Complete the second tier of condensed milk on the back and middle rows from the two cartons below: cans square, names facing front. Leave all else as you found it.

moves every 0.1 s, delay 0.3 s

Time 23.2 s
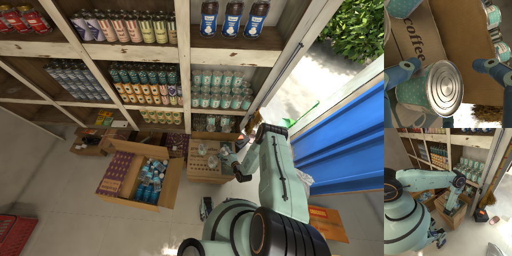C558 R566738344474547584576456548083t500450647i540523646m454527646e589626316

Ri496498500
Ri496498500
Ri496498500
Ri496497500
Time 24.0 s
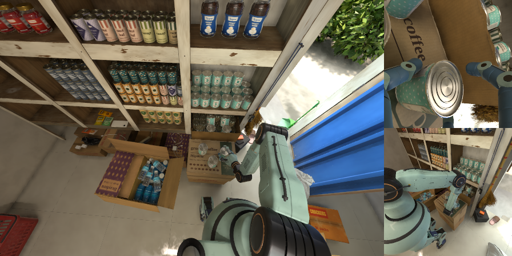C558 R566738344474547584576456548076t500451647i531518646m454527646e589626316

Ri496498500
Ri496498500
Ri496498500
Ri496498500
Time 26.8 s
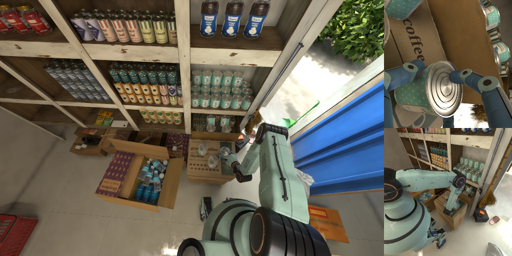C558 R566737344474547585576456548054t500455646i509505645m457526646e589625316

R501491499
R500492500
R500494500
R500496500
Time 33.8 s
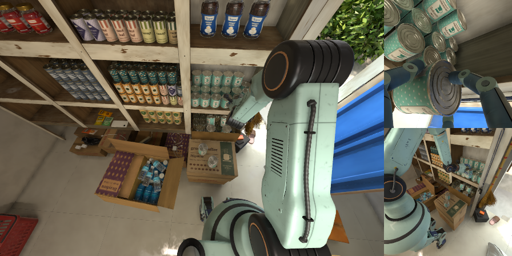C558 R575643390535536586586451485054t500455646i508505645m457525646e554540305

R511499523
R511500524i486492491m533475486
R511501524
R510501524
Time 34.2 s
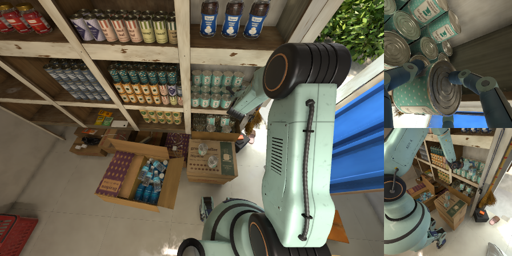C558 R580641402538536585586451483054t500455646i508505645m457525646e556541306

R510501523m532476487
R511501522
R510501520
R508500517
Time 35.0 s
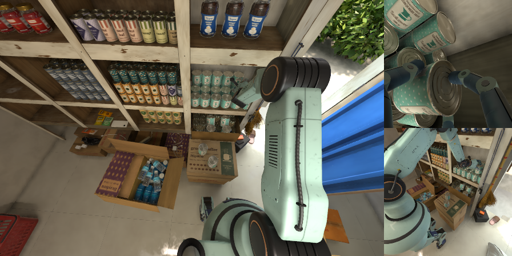C558 R588643421537536585586451483054t500455646i508505645m457525646e561552313

hold
hold
hold
hold
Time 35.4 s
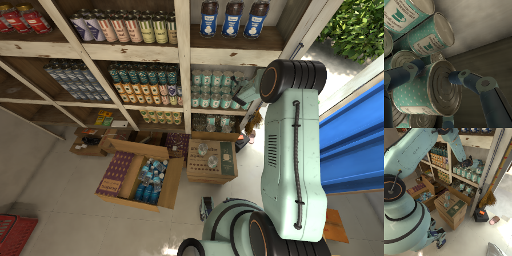C558 R590643424537536585586451483054t500455646i508505645m457525646e562554314

R501498501
R502499502
R504499504
R505500506
R508500509
R509501510
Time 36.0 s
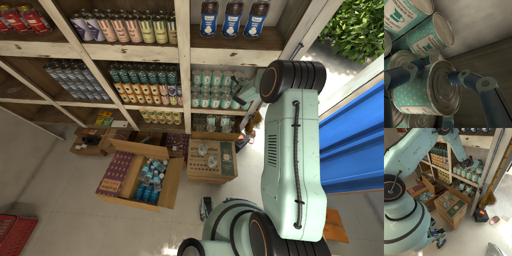C558 R590643424537536585586451483054t500455646i508505645m457525646e562554314

R510500511
R511500512
R511500512t499528492i487492492m533475487
R510500511
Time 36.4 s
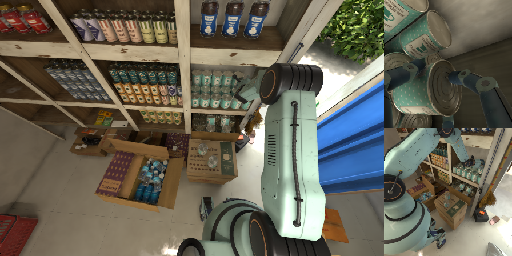C558 R594644429537536585586451483054t500455646i508505645m457525646e564557316

R509500511
R509501510
R508501508
R506502506
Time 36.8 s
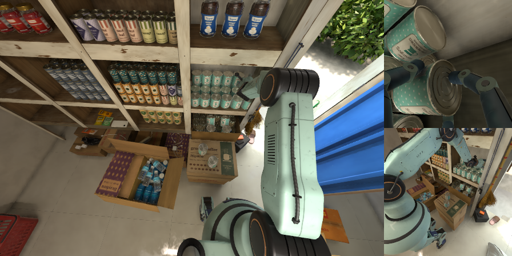C558 R598644434537536585586451483054t500455646i508505645m457525646e566561317

R503502504
R501502502
R500503500
R500502500
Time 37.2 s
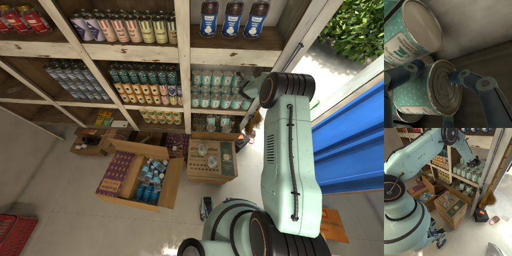C558 R601645438537536585586451483054t500455646i508505645m457525646e568565319

R500501500
hold
hold
R500500499
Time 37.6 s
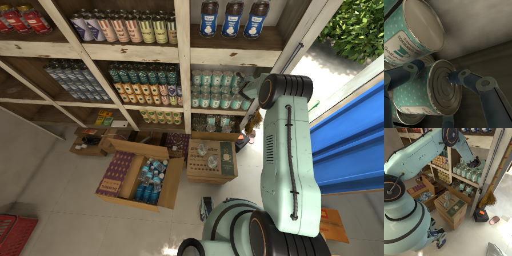C558 R602647438537536585586451483054t500455646i508505645m457525646e568567320

hold
R500501500
R500502500t499521495i490494494m526482492
Rt500507499i497498498m509493499
Rt500499500i501500500m499500500
Rt500496500i502501500m497501500
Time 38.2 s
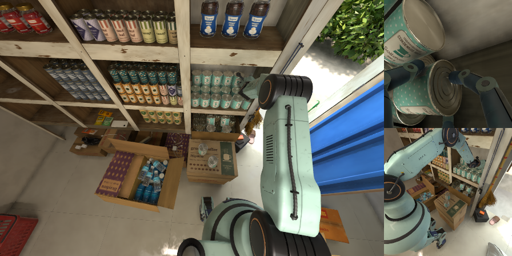C558 R602647438537536585586451483054t500455646i508505645m457525646e568567320

Rt500495500i504502500m497501500
Rt500483500i527515500m486507500
Rt500486500i539521499m486507500
Rt500494500i535519499m493504500
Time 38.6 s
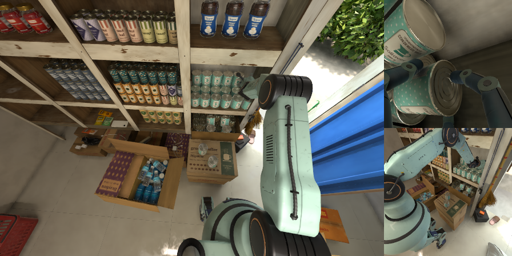C558 R602647438537536585586451483060t500452646i510507646m454527646e568568320

Rt500502500i518510499m502499500
Rt500504500i505503500m505497500
Rm506496500
Rm507496500
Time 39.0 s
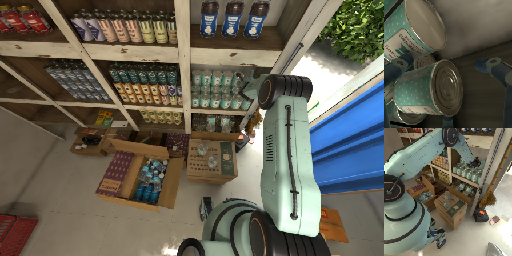C558 R602648438537536585586451483104t500439646i546526646m443533646e568568320

Rt500502500
hold
hold
hold
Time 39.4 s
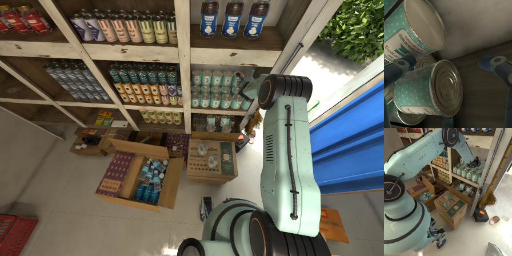C558 R602648438537536585586451483097t500443646i548527646m450529646e568568320

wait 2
R500500499
R499500497t500498500i499500500
R498500494500500501500t500502500i494497500m506497500
R497500492i499499500m502499500
R497500491500500501500t500504500i495497500m505497500
R497500491500500502500t500503500i500500501m501500500
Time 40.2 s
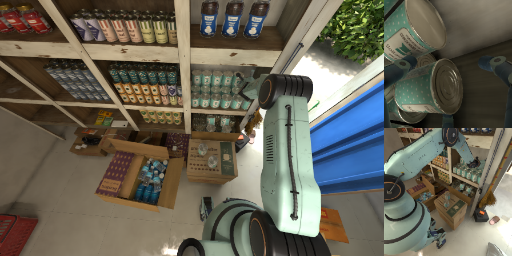C558 R601648437537536585586451483095t500443646i547527646m452528646e568567320

R498500492t500503500i495497500m505497500
R498500493t500504500i499500500m501499500
R498501495t500504500i495497500m505497500
R499500496t500504500i499499500m501499500
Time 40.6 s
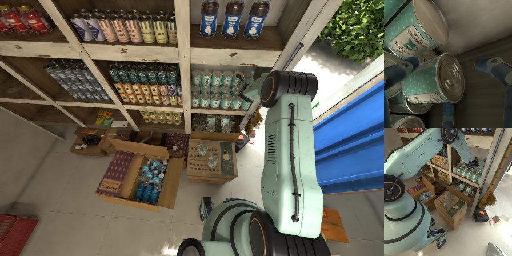C558 R600647433536537585587453483086t500448646i544525647m456525646e568564318

R499500497t500504500i494497500m506497500
R499500498t500504500i498499500m502499500
R498500498t500505500i494496499m506496499
R499500497i498499500m502499500
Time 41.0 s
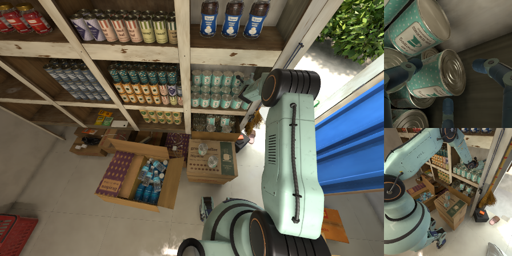C558 R600647431536537585587453483078t500452646i540523646m460523646e568562318

R499501497t500504499i494496499m506496499
R499501498t500503501i498499501m502499501
R499501498t500505499i494497499m506497499
R499501498t500503501i498499501m501499501
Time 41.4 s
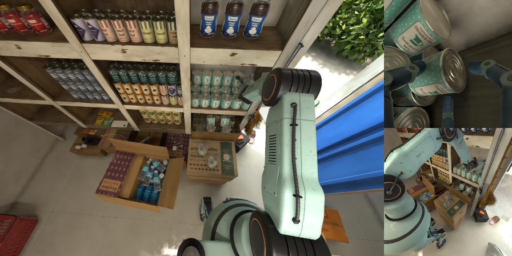C558 R599648430536537585587453483067t500458646i536520646m464521646e567561317

R500501498500499500500t500504499i495497499m505497499
R500502498t500508498i489494497m511494497
R500502498t500502500i497499500m503499500
R499501498t500506499i493496498m507496498
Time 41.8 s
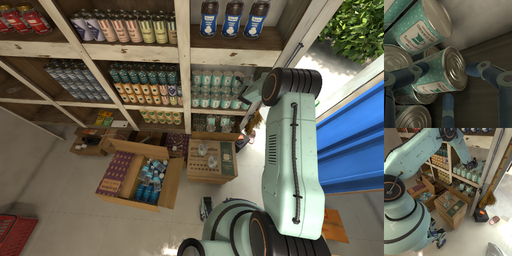C558 R599648429536537585587453484057t500462646i531518646m469518646e567561317

R499501498t500499501i501500501m499501501
R499501498t500505499i493496498m507496498
R499502498t500502501i502501502m498501502
R499502499500499500500t500502501i501500502m499500502
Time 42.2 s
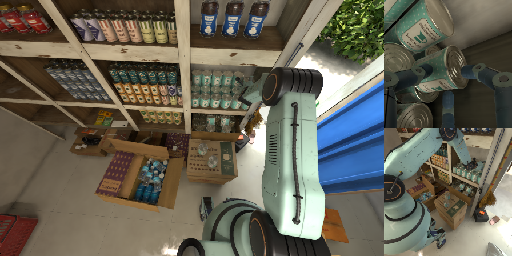C558 R598649428536537586587453484042t500468645i524514645m476514645e567561317

R499502499t500502501i502501502m498501502
R500501498t500502500i496498499m504498499
Rt500501500i500500501m501500500
Rt500503499i495497498m505497498
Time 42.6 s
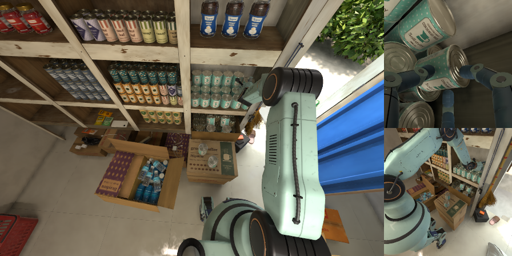C558 R598649428535537586587453485040t500471646i524514646m476514646e567561317

Rt500499500i501500500m499500500
Rt500500501i501501500m498501501
Rt500500501
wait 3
R500500501
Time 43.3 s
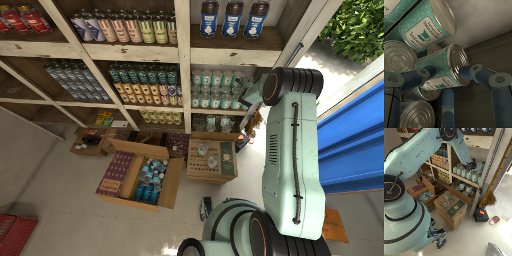C558 R598649427535537586587453485037t500473647i523513646m477514647e567560317

R501500502
R501500503
R501501503
R502501504
R502500505
R503499506
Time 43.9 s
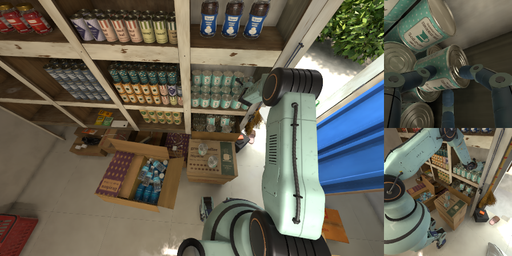C558 R598649428535537586587453485038t500473647i523513646m476514647e567561317

R503499506500499500500m501499500
R502500506
R502500506
R502500506
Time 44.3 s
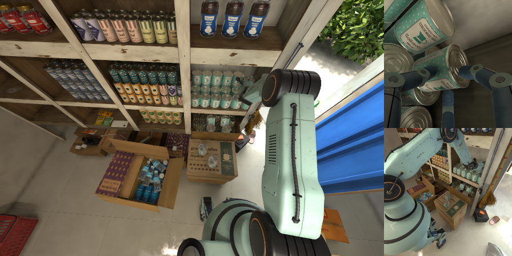C558 R599650430535537586587453485038t500473647i523513646m476514647e568562318

R503500507
R503501507500499500500
R503500506
R502500506
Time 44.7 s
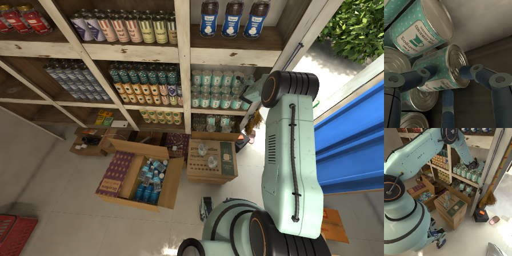C558 R600649433534537586587453486038t500473647i523513646m476513647e568564318

R502500506
R502500506500499500500
R502500506
R502500506
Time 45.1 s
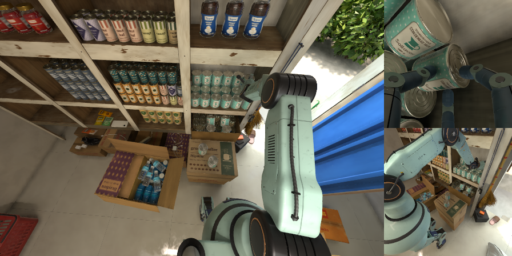C558 R601649436533537586587453486038t500473647i523513646m476514647e569566319

R502500506500499500500
R501500505
R501500504m501500499
hold
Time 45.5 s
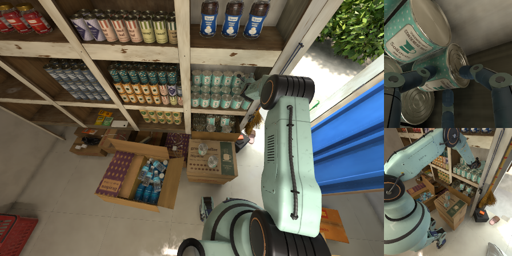C558 R602650438533538587588453487038t500473647i523513646m476513647e570568320

R500500501
hold
Rm501500500
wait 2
R500500501
R501500502
R501500503
R501500503500499500500
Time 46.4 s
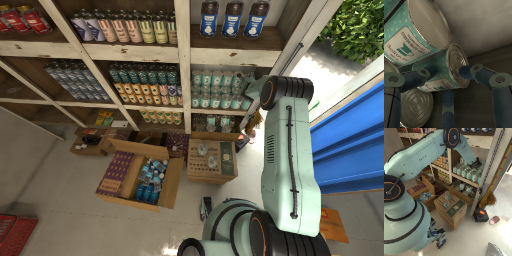C558 R602649439532538587588453488038t500473647i523513646m477514646e570569320

R501500503m501500501
R501500504
R501500505
R502500505501499500500m500499500
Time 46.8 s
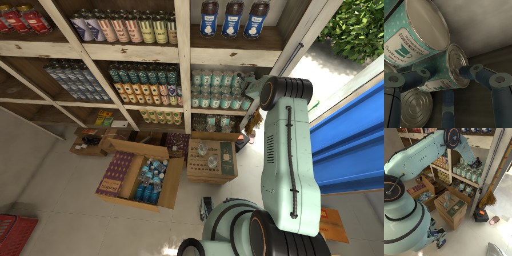C558 R602649440532538587588453488038t500473647i523513646m477514646e571570320

R502500504
R501500503
hold
R500501502
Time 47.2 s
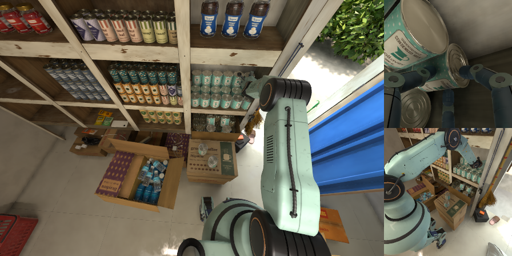C558 R603649442531537588588453489038t500473647i523513646m477514647e571571321

hold
Rm500499499
hold
hold
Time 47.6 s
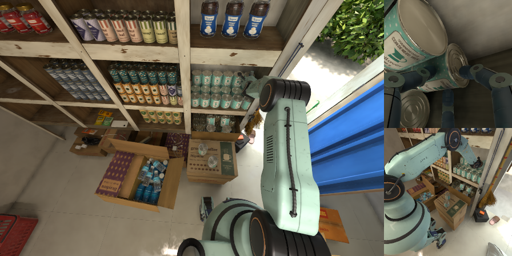C558 R603649443531537588588453489038t500473647i523513646m477513647e571572321

R500500499
R499499497
R497499494m500501500
R495499491
R494498488
R493497485
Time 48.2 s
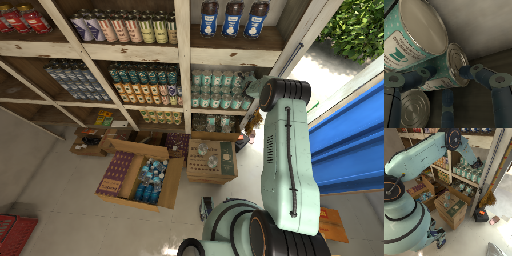C558 R603649442530537588588453489037t500473647i523513646m477513646e571572321

R491498482
R490498481i501500500
R489498479499500500500
R488498477t500499500i501501500m499500500
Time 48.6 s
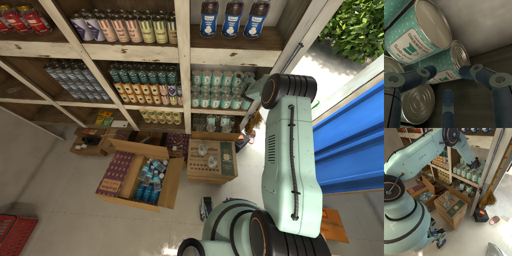C558 R600648436530537588588453489037t500473647i523513646m477514646e570567319

R487497475498499501500
R486497473t500498500i502501500m498501500
R485497471498499501500
R484498470497500501500t500498500
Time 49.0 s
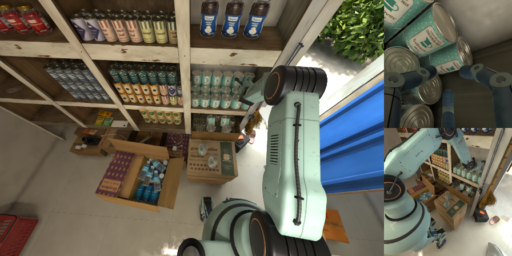C558 R595648427530538588588454490039t500473647i524514646m476514646e568559316

R483498470497500501500t500499500
R483499470497499501500t500498500i501501500m499501500
R483498470t500499500
R484498472498499500500m499501500
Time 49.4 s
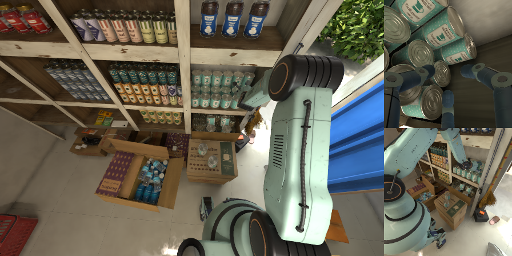C558 R588646414529541587589455492042t500470647i525515646m475514646e565550312

R490499483
R497500495
hold
hold
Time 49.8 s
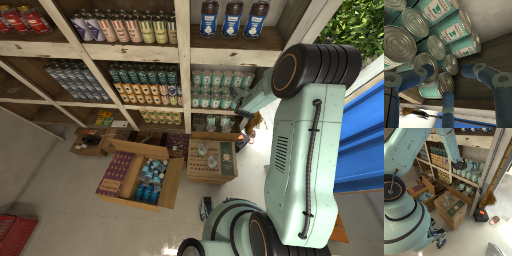C558 R581646401527544586589455495045t500469647i526515646m474515646e561542307

R494501487498499501500t500499500i502501500m499501500
R489503475498497501500t500497500i503502500m497502500
R488506470498496500500
R490510471497495500500t500496500i504502500m496502500
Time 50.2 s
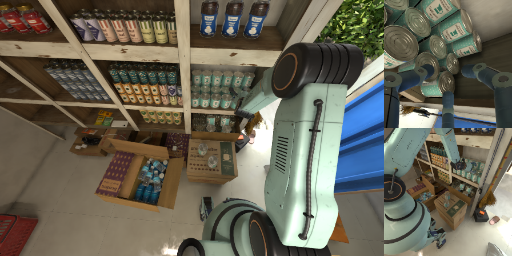C558 R581646401527544586589455495045t500469647i526515646m474515646e561542306

R492514472497493501500t500497500
R494517472498492500500t500495500i504502500m496502500
R495520472498491500500
R496522473498490500500t500495500i504502500m496502500
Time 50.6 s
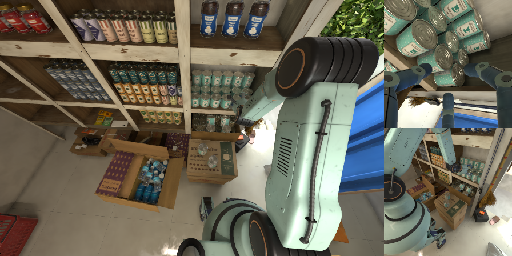C558 R576649388520548585590456503054t500465647i530518646m470518646e560538304

R497522473498490500500i503502500
R497522473498490500500t500495500i505503500m495502500
R496522474498490501500t500497500
R496523473498489501500t500495500i505503500m495503500
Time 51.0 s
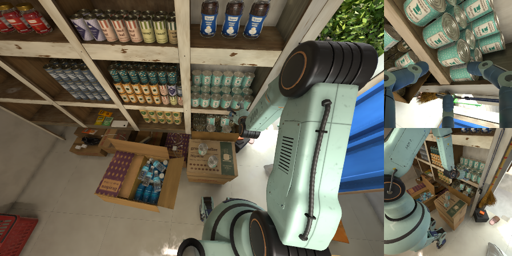C558 R573658376509550586588456517063t500460647i534520646m466520646e564540305

R496522474498489500500t500497500
R496522473497490500500t500495500i504502500m496503500
R495522472497490500500
R495522473498490500500t500496500i504502500m496502500
